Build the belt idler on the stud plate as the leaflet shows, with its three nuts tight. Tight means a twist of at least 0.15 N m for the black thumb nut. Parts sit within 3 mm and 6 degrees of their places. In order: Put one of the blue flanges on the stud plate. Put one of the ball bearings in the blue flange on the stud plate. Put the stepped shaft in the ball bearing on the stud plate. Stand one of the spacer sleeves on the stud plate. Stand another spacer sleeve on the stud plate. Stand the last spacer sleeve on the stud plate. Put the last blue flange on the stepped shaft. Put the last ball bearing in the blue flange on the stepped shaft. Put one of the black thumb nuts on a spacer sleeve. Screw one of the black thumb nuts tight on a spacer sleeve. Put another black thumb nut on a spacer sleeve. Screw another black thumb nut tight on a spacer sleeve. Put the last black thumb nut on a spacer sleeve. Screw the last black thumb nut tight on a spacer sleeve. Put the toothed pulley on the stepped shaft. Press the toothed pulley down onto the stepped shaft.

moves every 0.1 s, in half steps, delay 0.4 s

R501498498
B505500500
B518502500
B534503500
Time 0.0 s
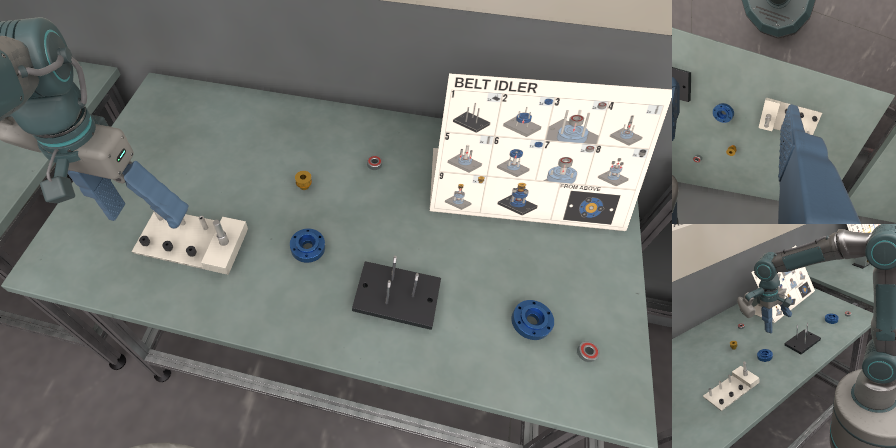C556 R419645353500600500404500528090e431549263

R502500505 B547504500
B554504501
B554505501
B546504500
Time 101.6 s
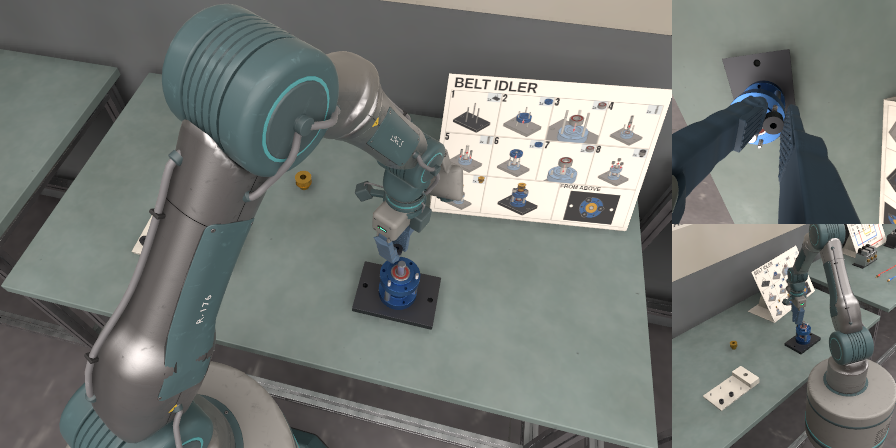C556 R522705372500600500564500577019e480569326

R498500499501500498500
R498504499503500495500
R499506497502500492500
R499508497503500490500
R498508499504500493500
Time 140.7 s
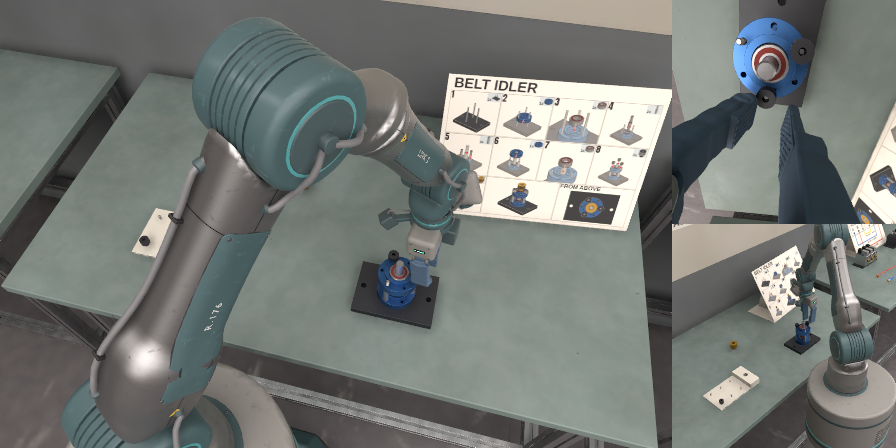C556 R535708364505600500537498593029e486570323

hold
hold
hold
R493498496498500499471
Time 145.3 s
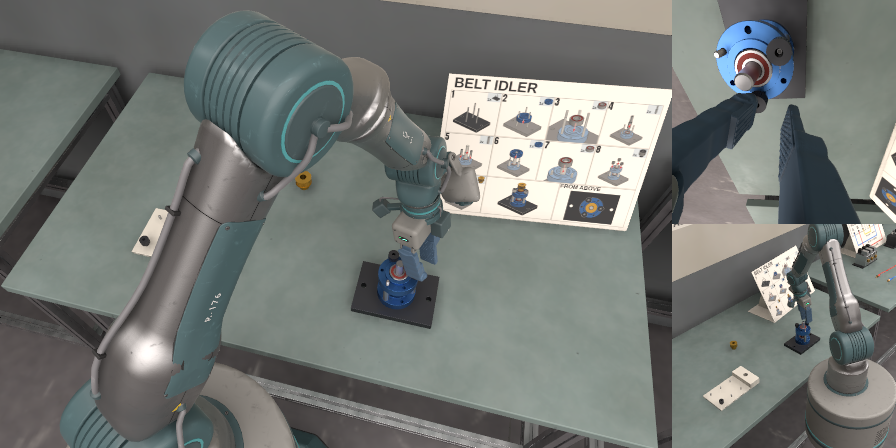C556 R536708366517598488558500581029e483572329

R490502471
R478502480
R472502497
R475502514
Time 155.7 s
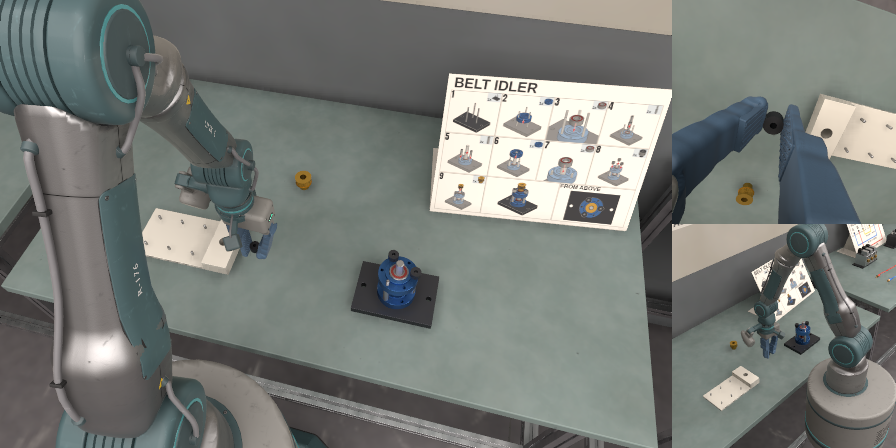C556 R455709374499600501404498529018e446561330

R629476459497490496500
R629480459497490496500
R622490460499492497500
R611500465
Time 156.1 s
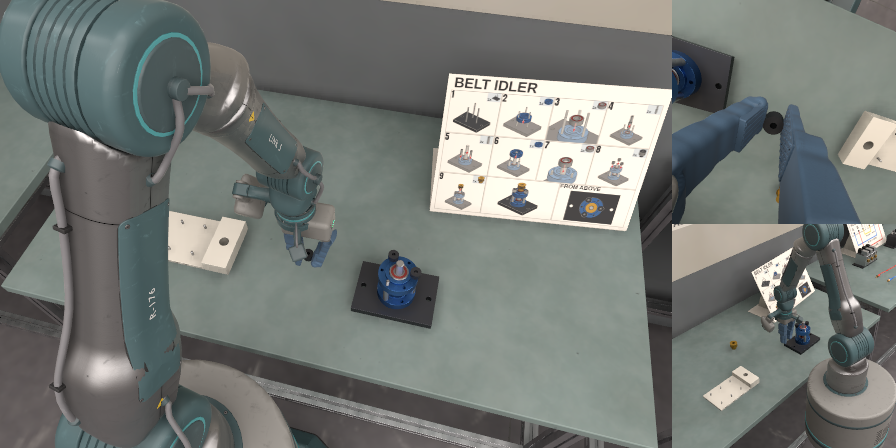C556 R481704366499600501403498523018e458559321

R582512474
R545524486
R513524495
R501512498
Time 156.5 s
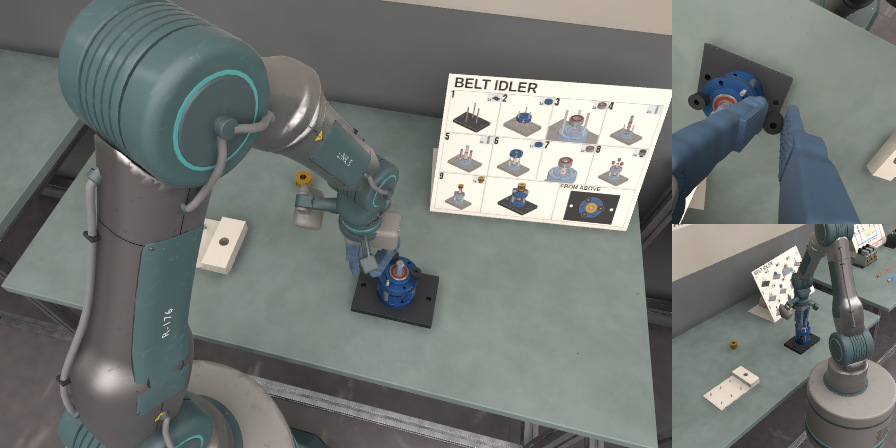C556 R507701358499600501401499517018e468559316

hold
hold
R498498499
hold
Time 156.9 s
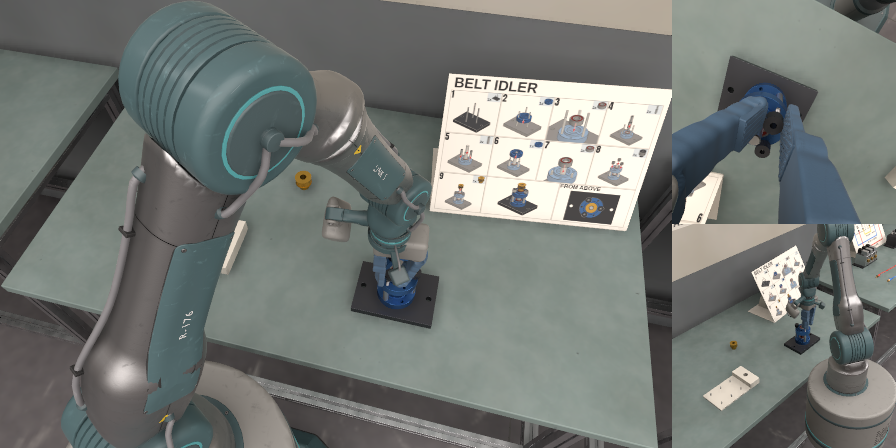C556 R515705356500600500401500517018e476563317

R496498500
R496498500
R496498500
hold
hold
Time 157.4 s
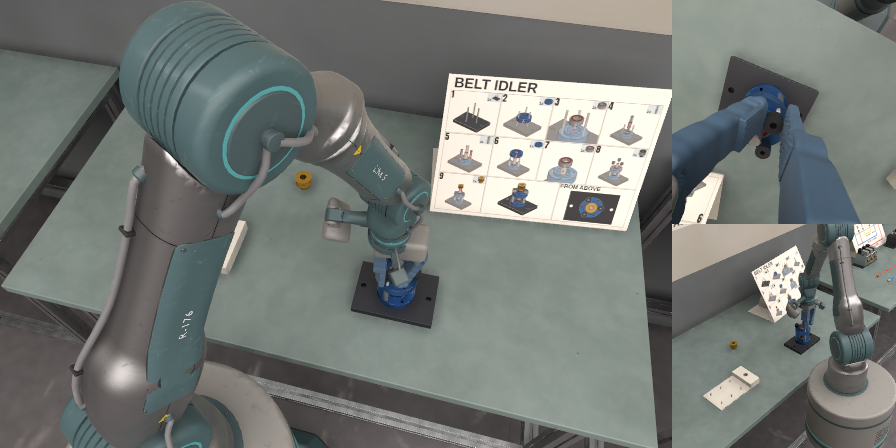C556 R516705356500600500401500517018e476563317

hold
R496502498
R496506500
R494508499
R494506499501500503500
R494506499
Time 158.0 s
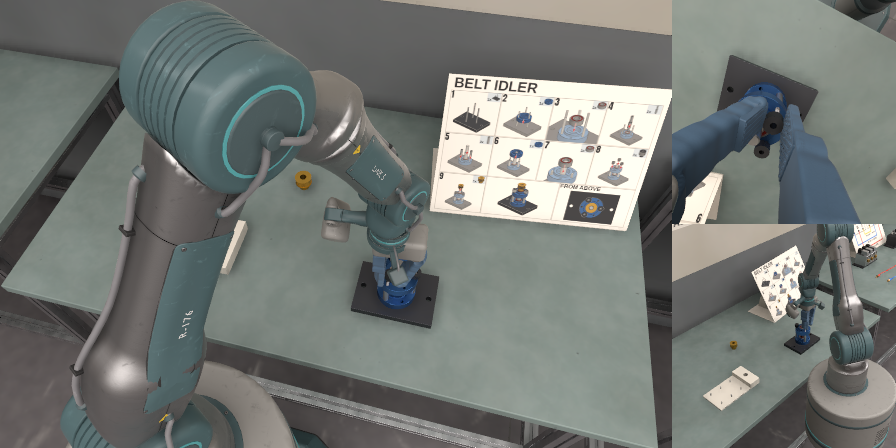C556 R515705356500600500401500517018e476563317

R498506499
R498508499
R498508499
R496508498
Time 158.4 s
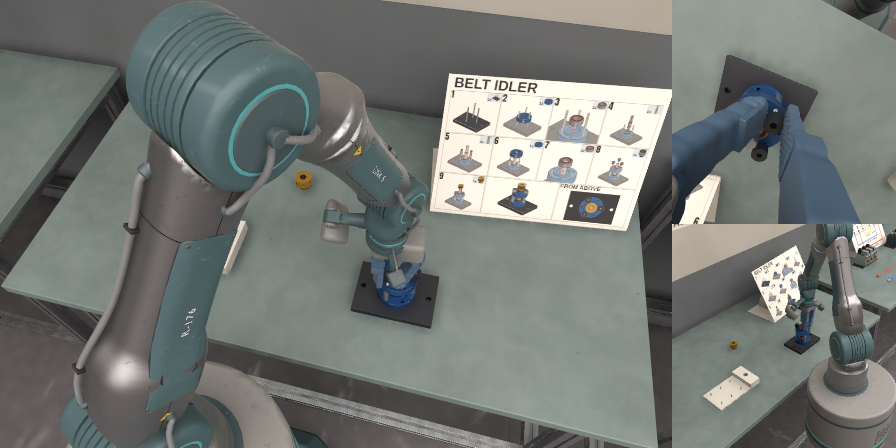C556 R515707356499600500401499517018e477564318

R496506498
hold
hold
R496498498
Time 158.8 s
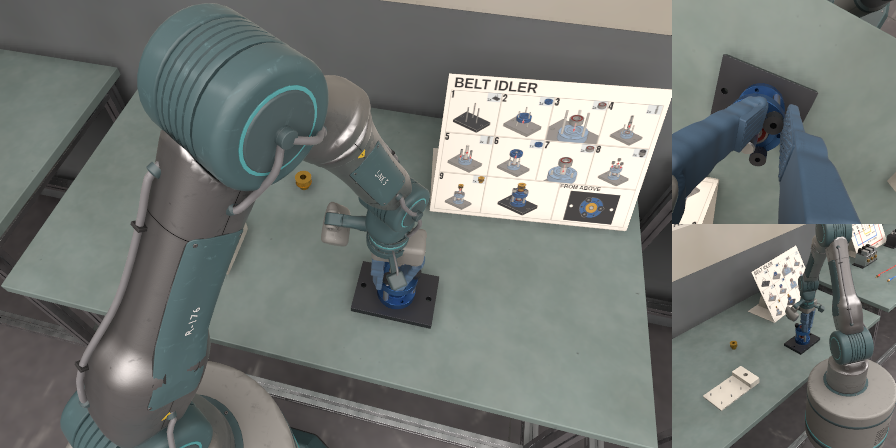C556 R515709356499600501401498517018e478565319

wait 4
R496498503500530500500
R496498504498564499500
R496498507498586499500
R496498507501588498500
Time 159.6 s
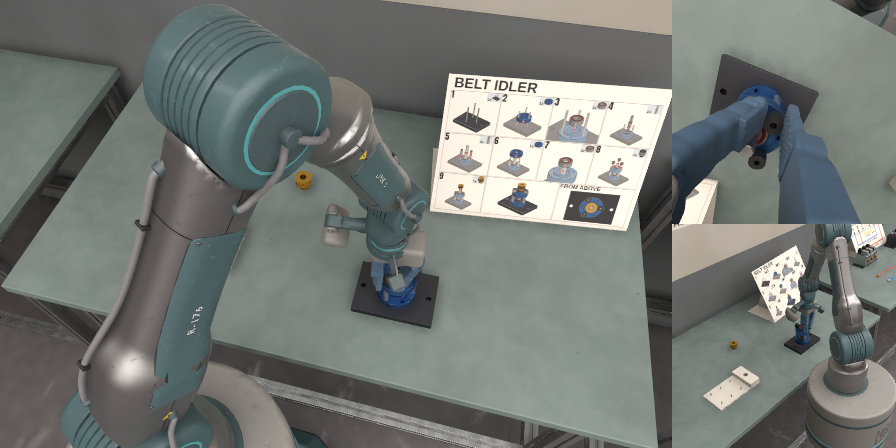C556 R515710356499600501401499517019e479565320

R497498505501560498500
hold
R496498500
hold
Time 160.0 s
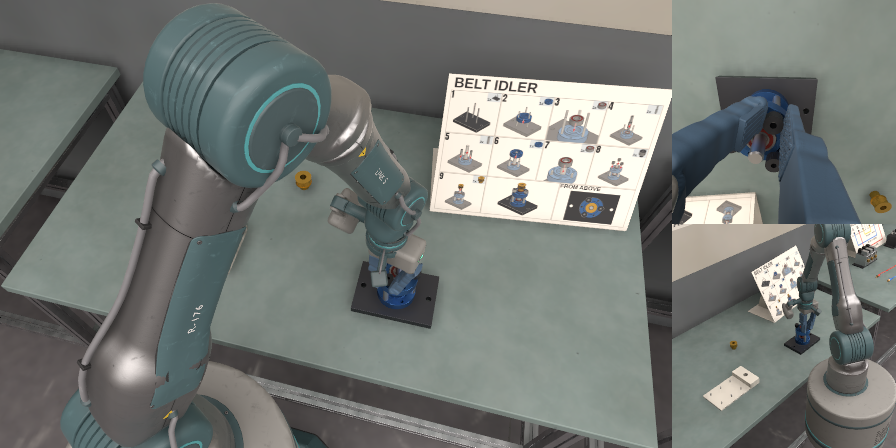C556 R515710357499600500418499557019e479565320

hold
R498498499
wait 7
R498498499500500500510
hold
R496498500
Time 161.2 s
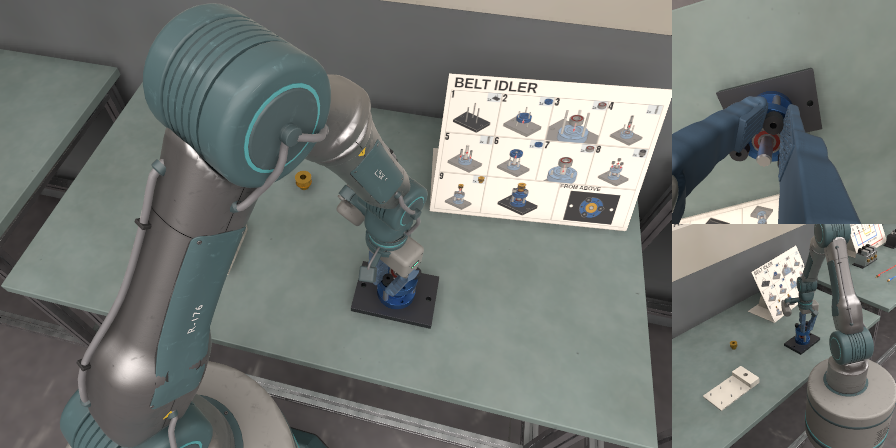C556 R515710358499600501430499571018e479566321

R496494500
R496478500
R493464496497494501500
R475472492480460513500
R458490486464430523500
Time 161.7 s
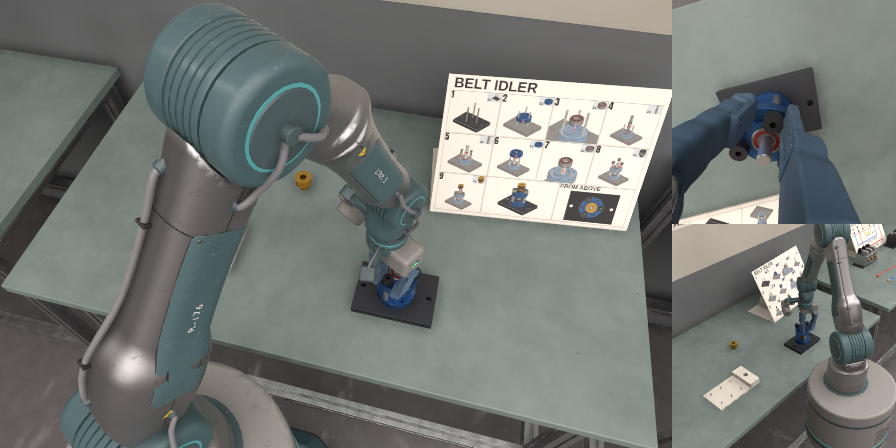C556 R515710358499600501430499571029e479566321

R467508490471442519500
R483512494
R486508488
R478504487
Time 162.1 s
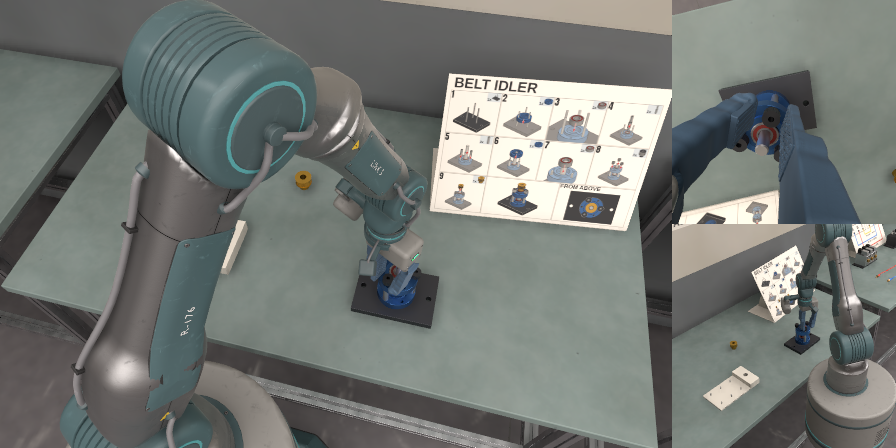C556 R513705357497600496423500564029e476564320

R473504500
R479504516
R495504524
R513504524
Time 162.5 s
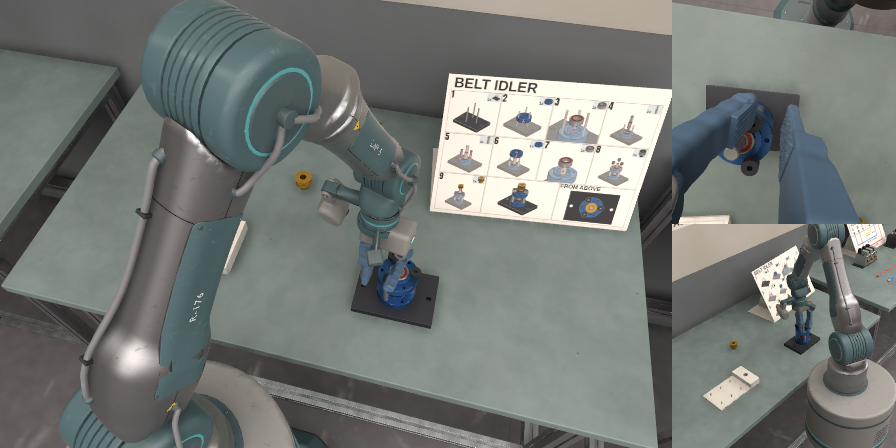C556 R508707356492598482409501542029e477567325

R524504510
R526504493501500503500
R516504477
R501504467
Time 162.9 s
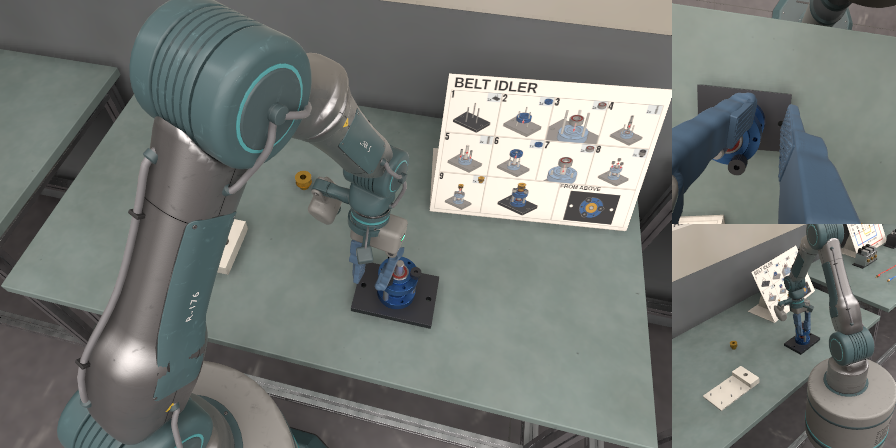C556 R505707358492598481410501543029e475567326

R481504471
R468504484
R467504504
R477504520
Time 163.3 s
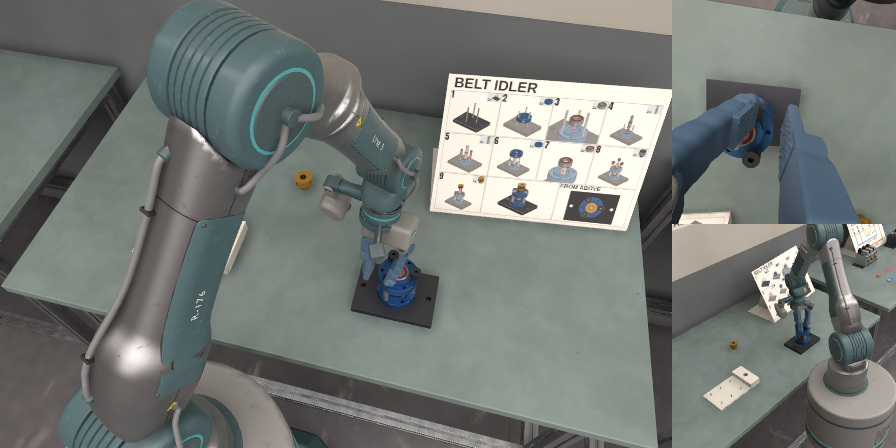C556 R510707359492598481409501542027e478568326

R494504526
R513504524
R524504510
R526504493
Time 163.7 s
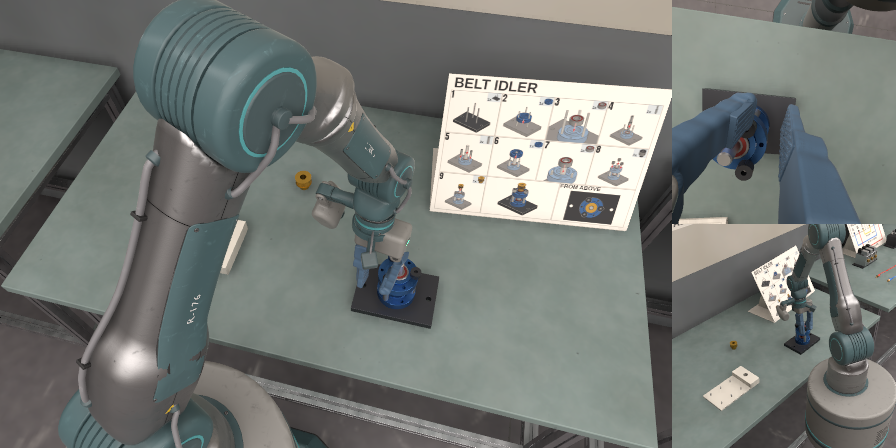C556 R506707356492598481409501542029e476566325

R515504474
R499504466
R481504471
R470504485
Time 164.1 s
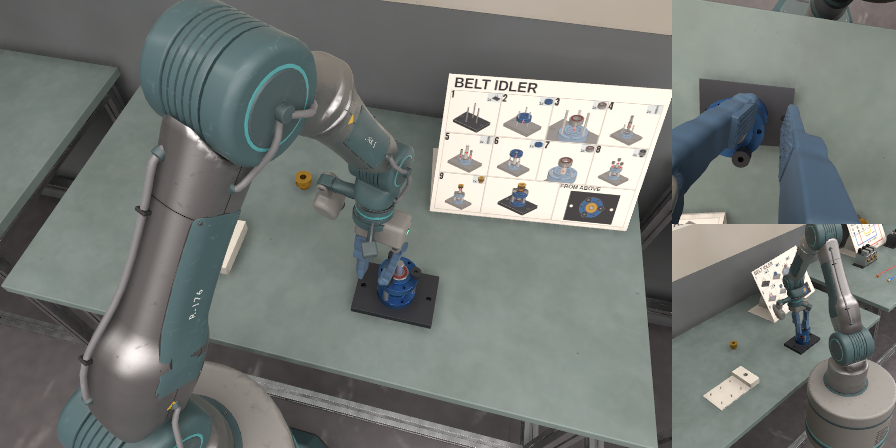C556 R507707360492598481410501543027e477568327

R470504503
R476506517
R494506526
R510504525
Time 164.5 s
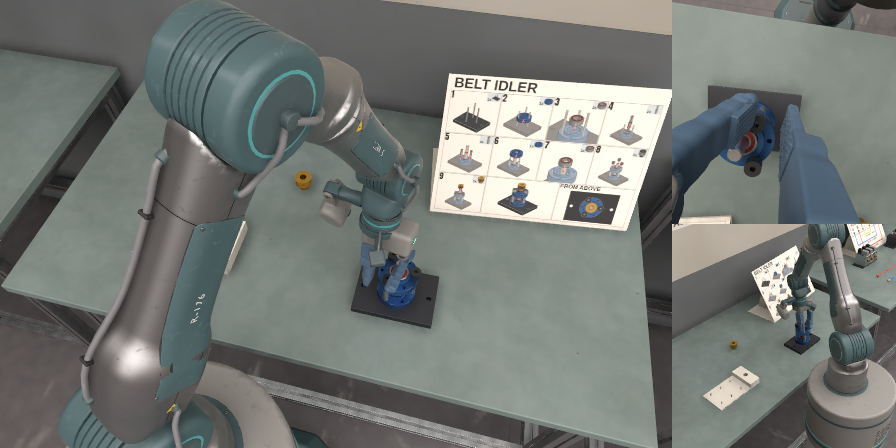C556 R509707356492598482409501542028e477567325

R524504510
R526504493
R516504477
R499504466
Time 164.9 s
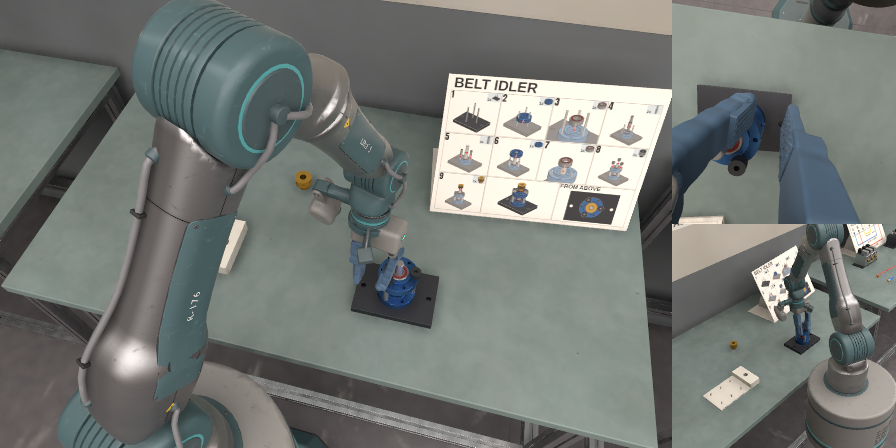C556 R505707358492598481410501543029e476567327

R481504471
R469504482
R467504504
R476506517
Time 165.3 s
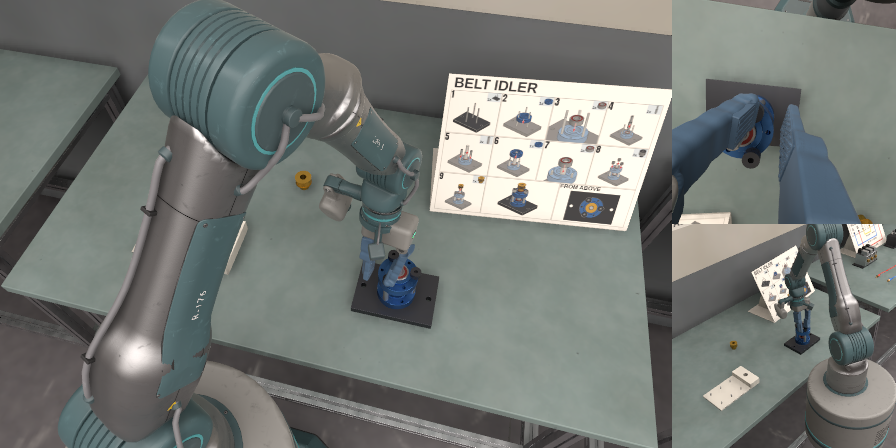C556 R510707359492598481410501543027e478568327

R494504526
R511504523
R521504508
R520504492
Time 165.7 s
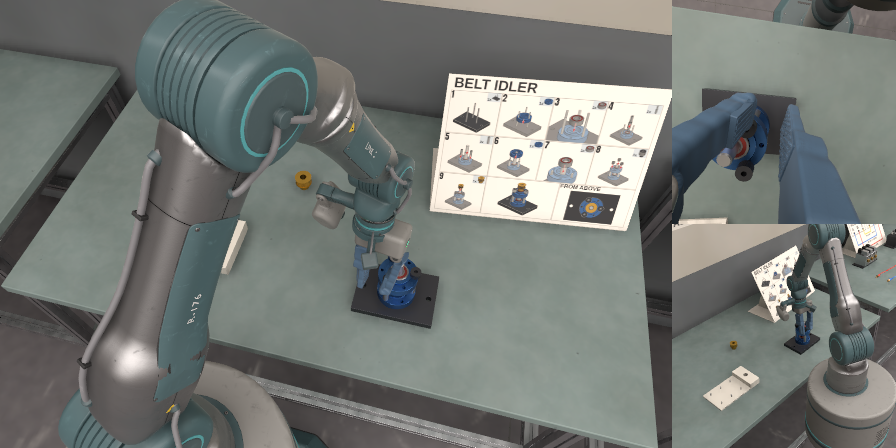C556 R506707356492598481409501542030e476567325

R512504486
hold
hold
hold
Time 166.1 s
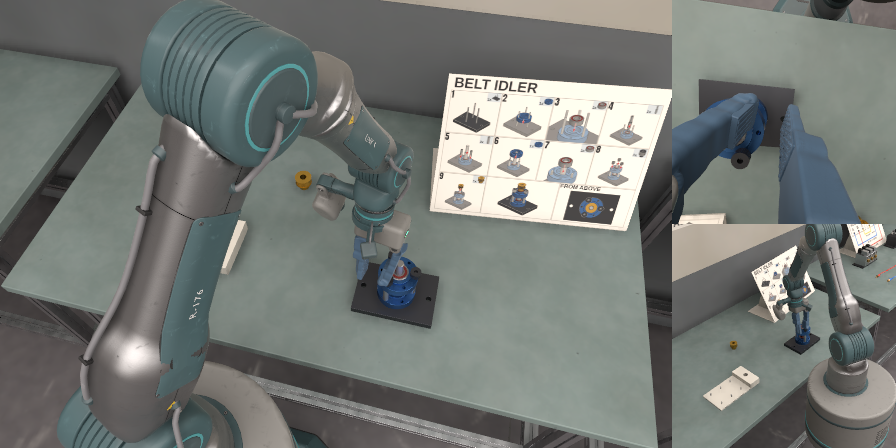C556 R507708360492598481410501543027e477568328

R499504484
R500506473
R486506473
R473506482
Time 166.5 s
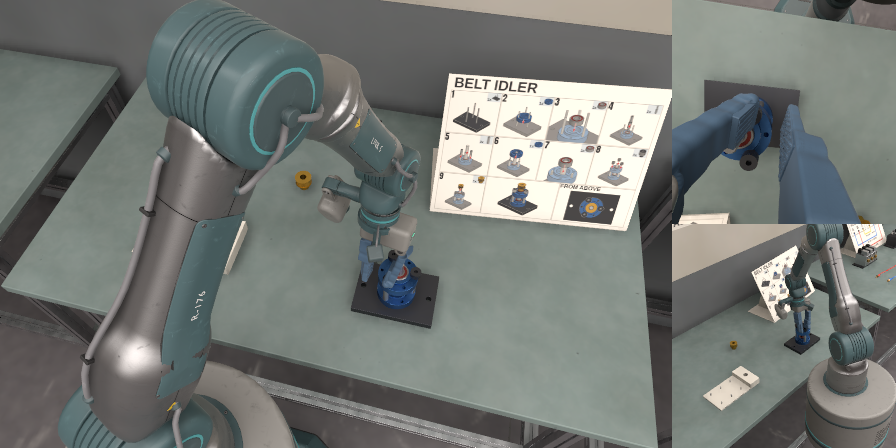C556 R509708359492598481409501542027e478568327

R469506500
R477506515
R492506525
R510506525
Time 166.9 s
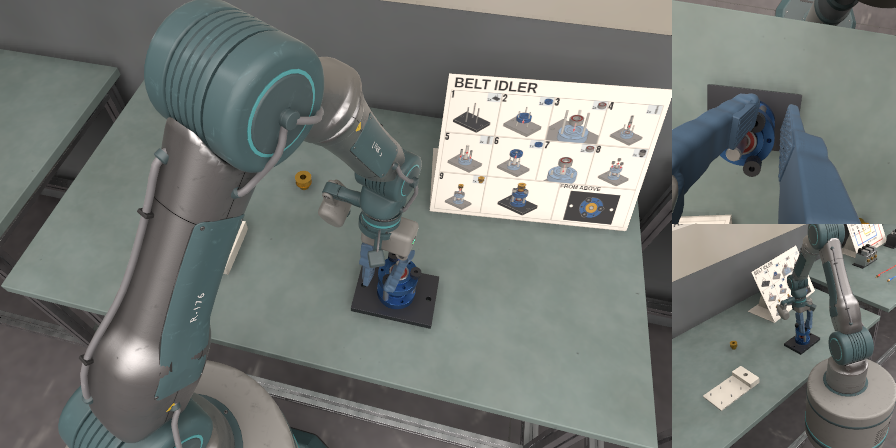C556 R509708356492598482409501542027e477567325

R522506511
R526506493501500503500
R516506477
R500506469
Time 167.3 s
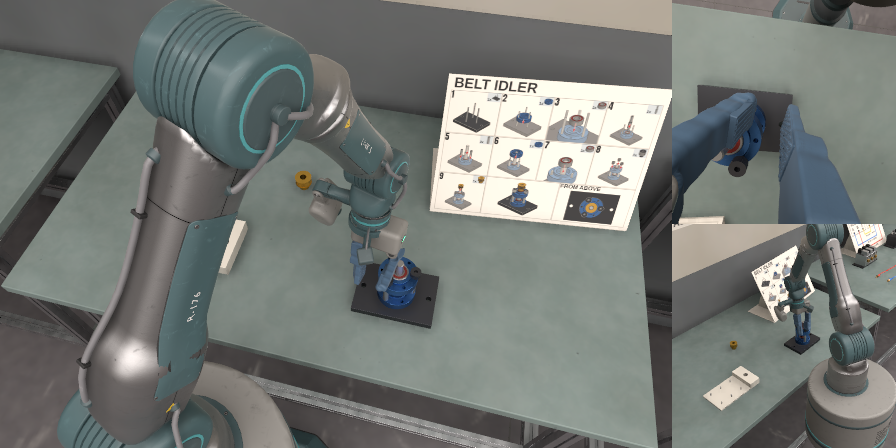C556 R505708358492598481410501543029e476567327

R480506472
R470506483
R469506500
R477506515
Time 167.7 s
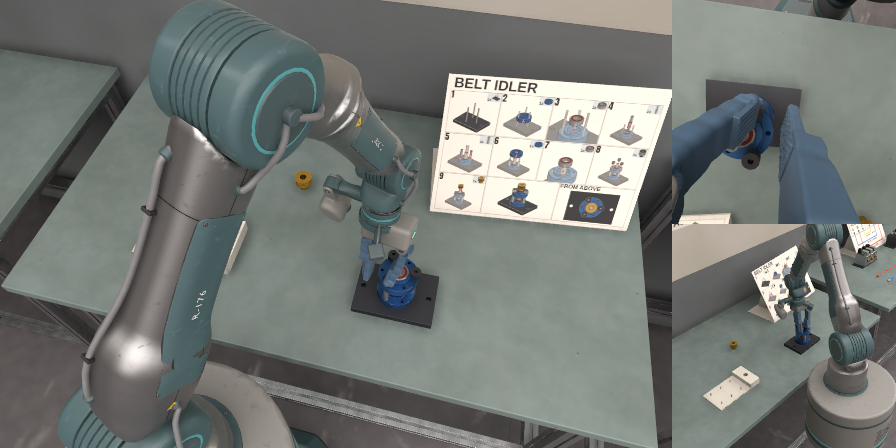C556 R510708359492598481410501543027e478569327

R493506523
R509506522
R521506508
R523506494
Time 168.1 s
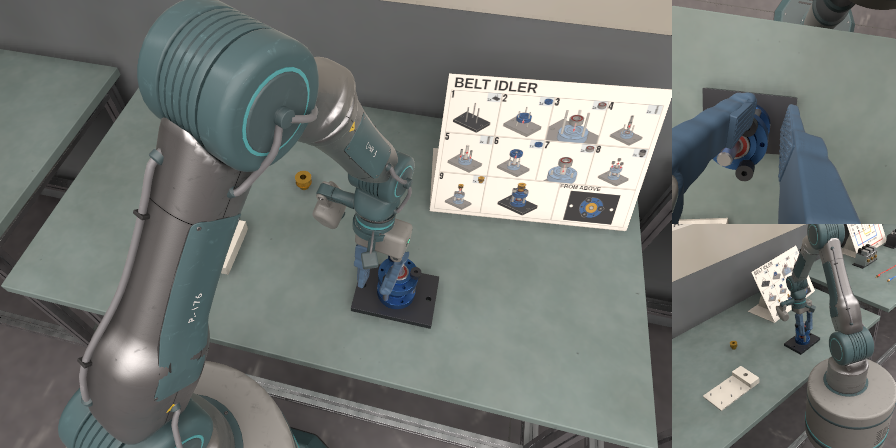C556 R506708356493598481410501543030e476567326

R515506478
R501504471
R483504471
R470506483
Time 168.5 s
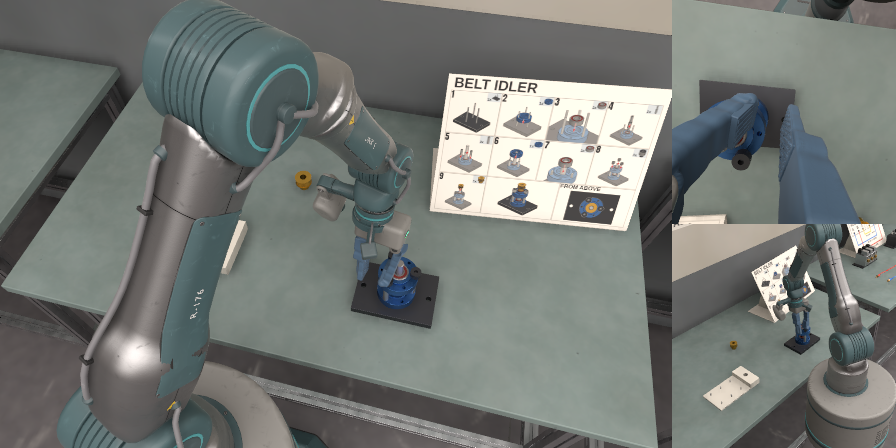C556 R507708360492598480410502543027e477569328

R468506497
R475506514
R491506522
R509506522
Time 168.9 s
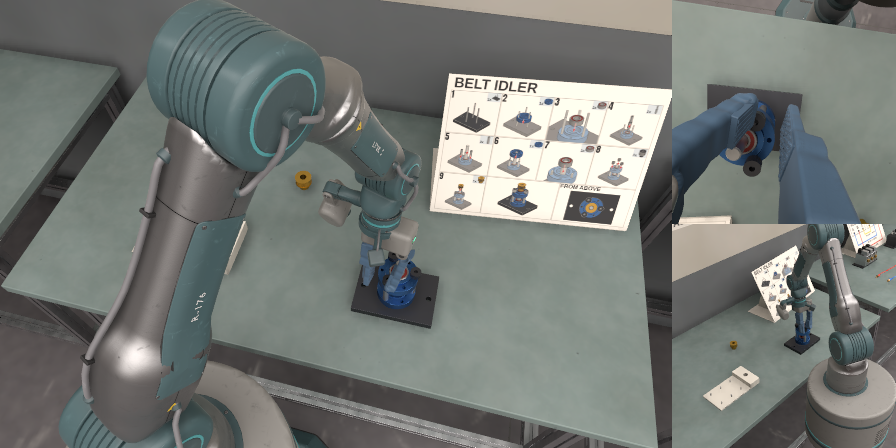C556 R509708357493598482409501542029e477568326

R520506510
R519504494
R510498489
R504492488505494503500
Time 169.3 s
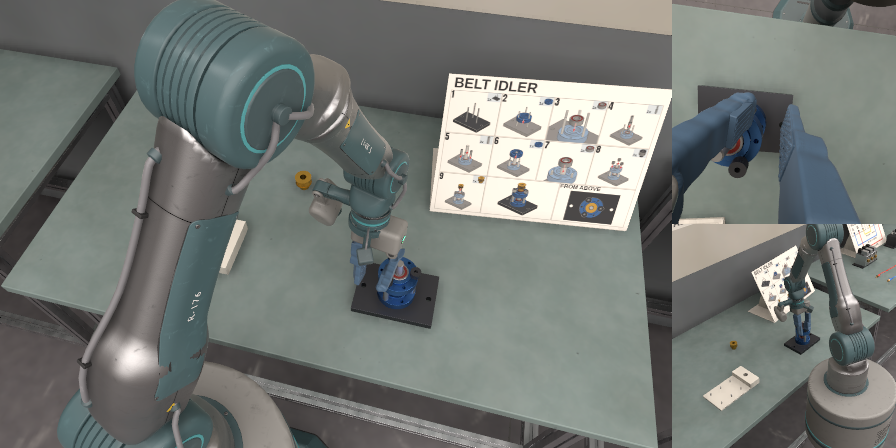C556 R505708358493598480410502543029e476568327

R512494486518468500500
R525496481534440494500
R528502480537436494500
R517510488522462495500
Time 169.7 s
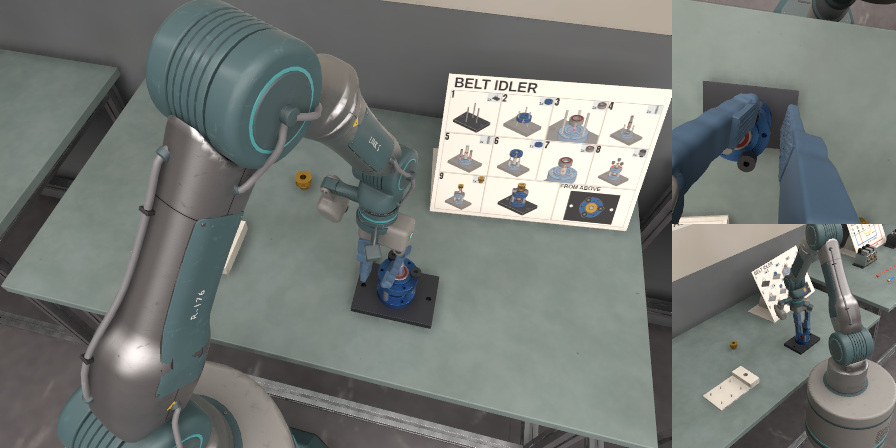C556 R508708359492598481410501543028e477568327

R505518498507486499500
R498516504
R496508500
hold
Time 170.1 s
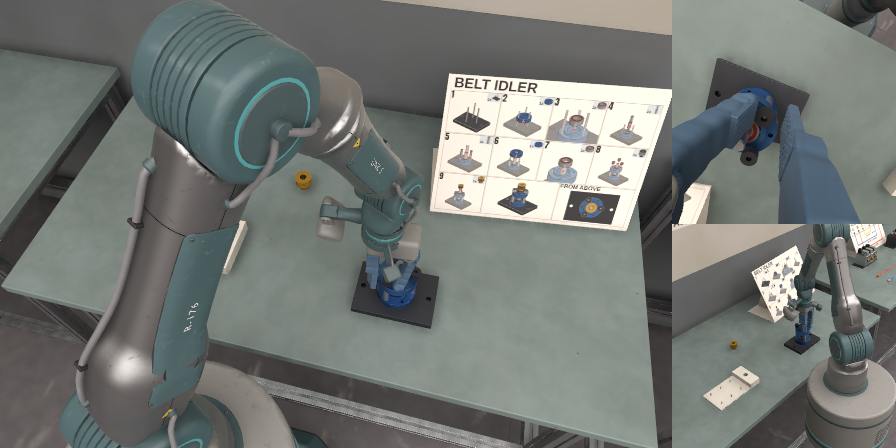C556 R513708356497600497401498512029e477564319

hold
hold
hold
R503498499501500498471
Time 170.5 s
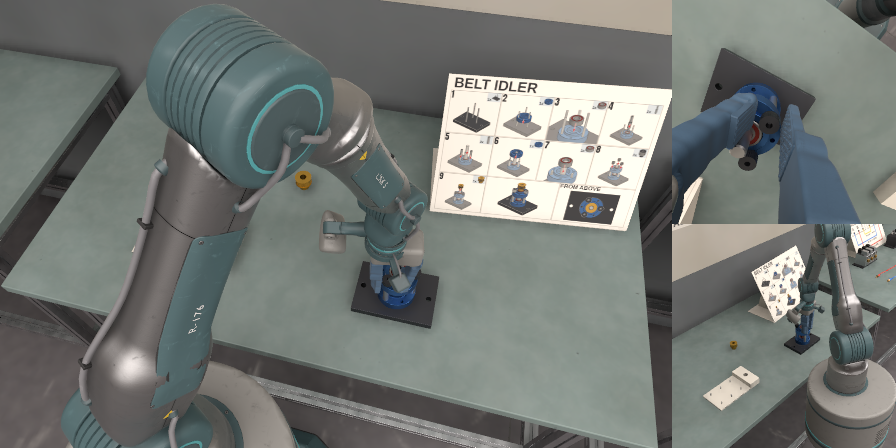C556 R514711356498600500400498506029e479566320

R505498498
hold
R501498498500504500500
R497498501500520500500
R499498502500536500500
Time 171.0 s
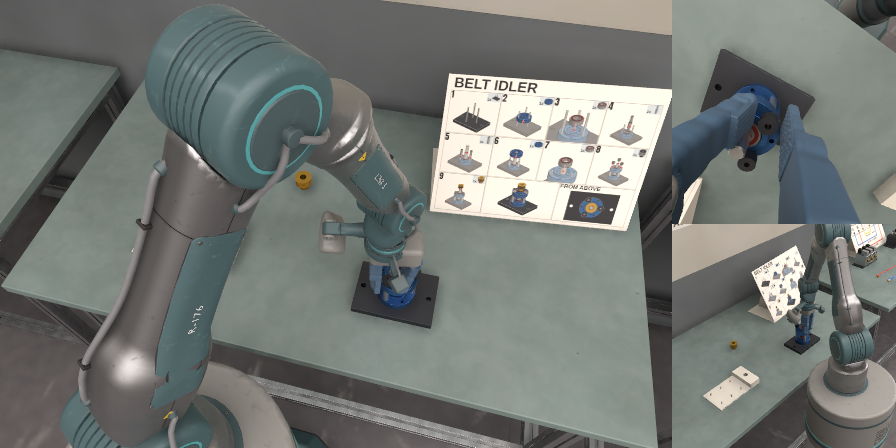C556 R514711355498600500400498506029e479566320

R498496504501546498500
R498496504501546498500
R498496504501534498500
R497496501500522500500
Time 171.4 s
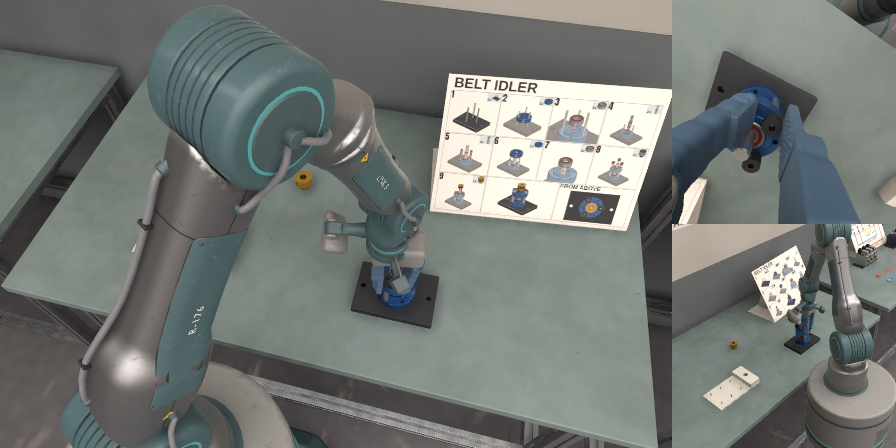C556 R514711355498600500401498511028e480566320

hold
hold
hold
hold
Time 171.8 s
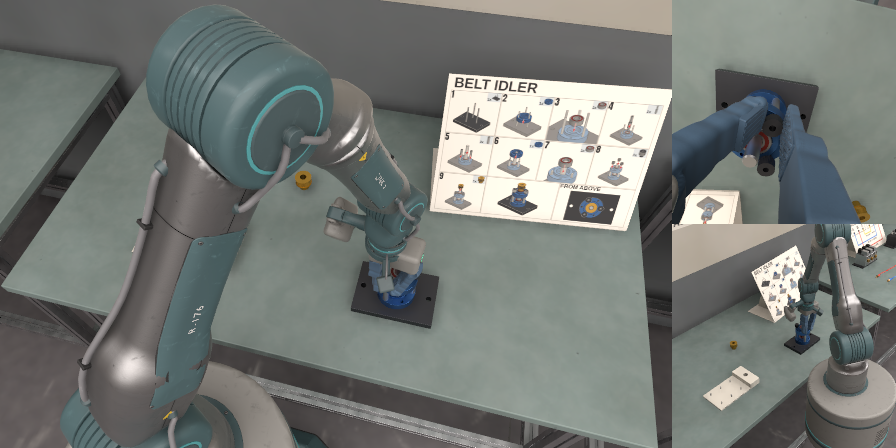C556 R514711356499600501408499539019e479566320

hold
hold
R498494499
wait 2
R497494501501518498500
R497494501501536498500
R496494503500542500500
R496494503500538500500
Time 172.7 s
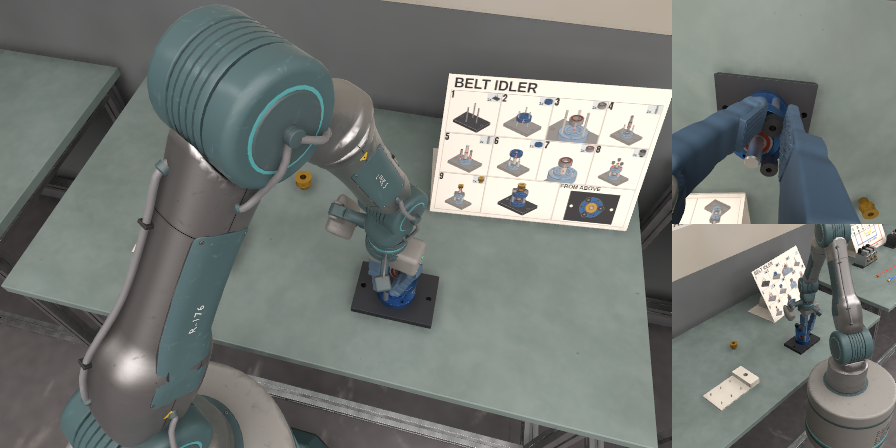C556 R514711356498600501410498543018e479566320

R497494501500528500500
R497494501501518498500
hold
hold
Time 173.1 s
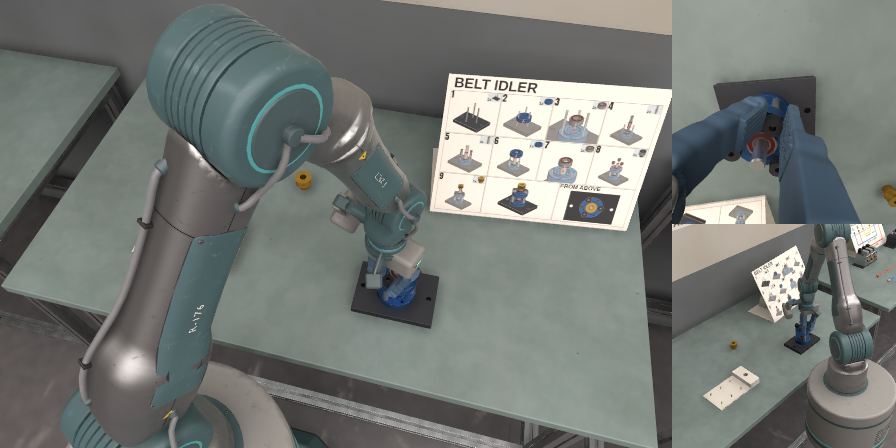C556 R514711357498600501421498562018e479566320

R498494499500502500500
hold
hold
R498496499501500498510
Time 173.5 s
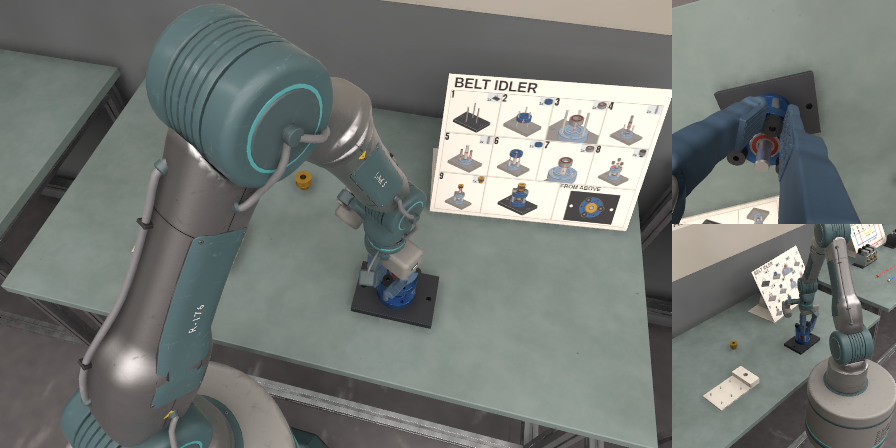C556 R514711357499600501428498570019e479566321

R498496499501500498508
R496496498
R496496498500494500500
R494498495500460500500
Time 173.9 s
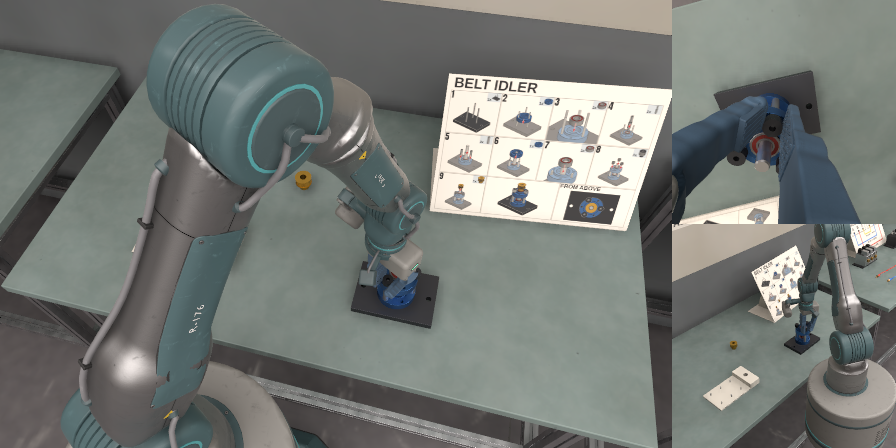C556 R514711357499600501429498570018e479566321

R495498493500424500500
R496498489500404500500
R499496488500406500500
R498498490500438500500
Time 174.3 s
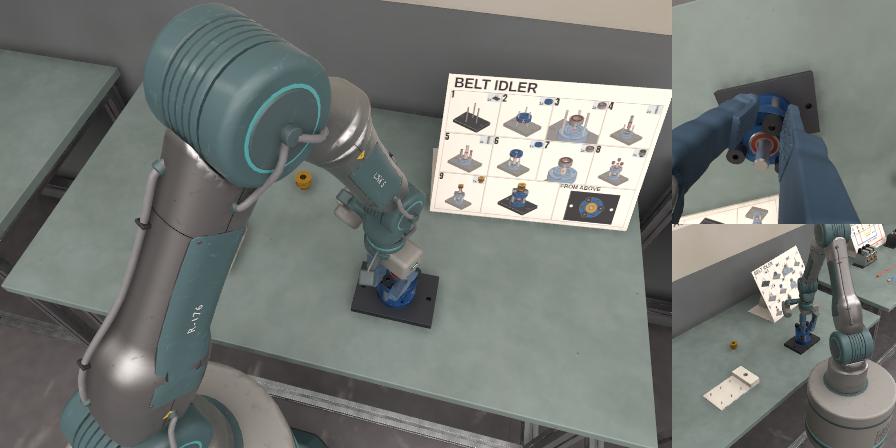C556 R514711357499600502426498567027e479565320

R498498495500474500500
hold
hold
hold
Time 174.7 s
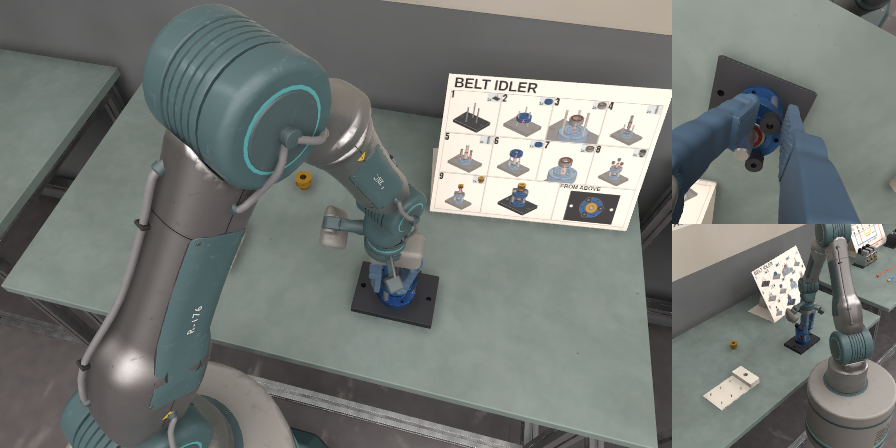C556 R514711356499600501401499511027e479565320

R499498497500502500473
R501500498
hold
R498498499497502501500
R497498501498516499500
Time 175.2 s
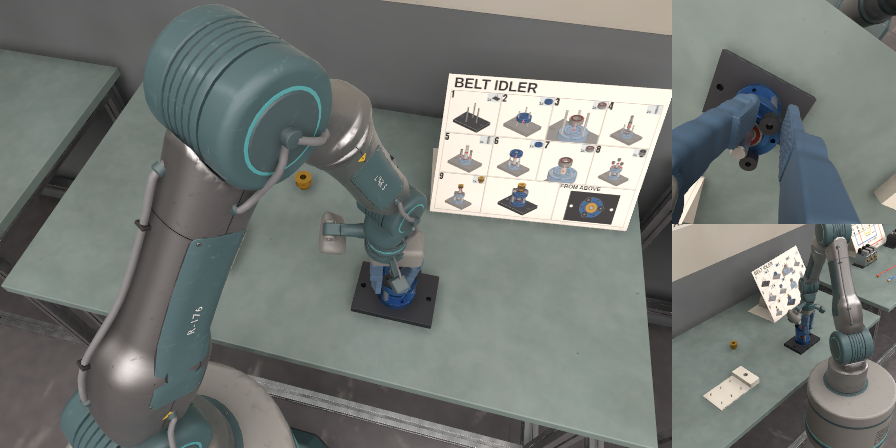C556 R514711355498600501400498506027e479565320

R496498503500530500500
R496498503500542500500
R496498503500548500500
R496498504501550498500
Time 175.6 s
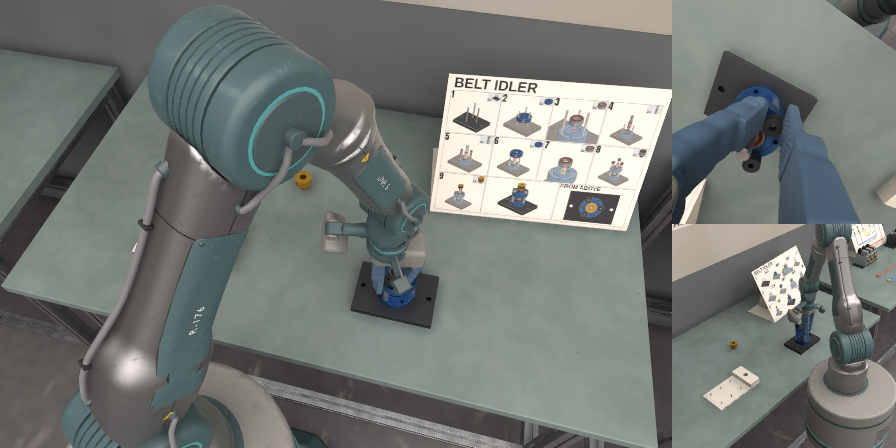C556 R514711355498600500400498508018e480566320

R497498505501550498500
R496498503500548500500
R496498503500544500500
R496498503500536500500
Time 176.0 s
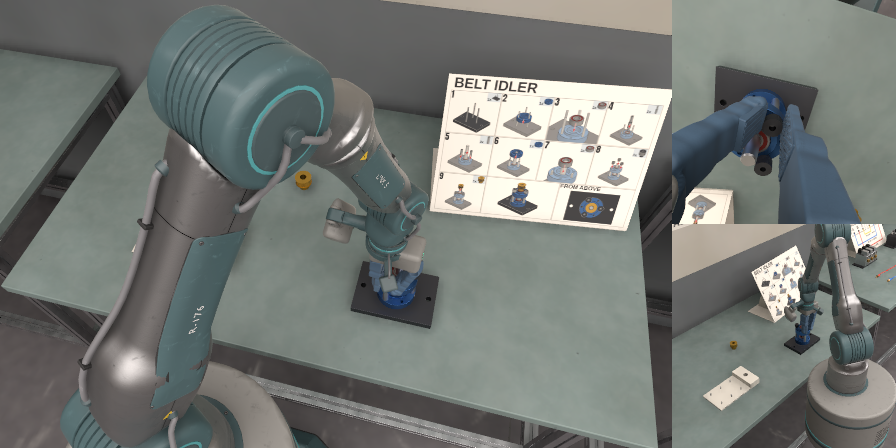C556 R514711356498600500407498536019e479566320

R497498501500526500500
R497498501500514500500
hold
hold
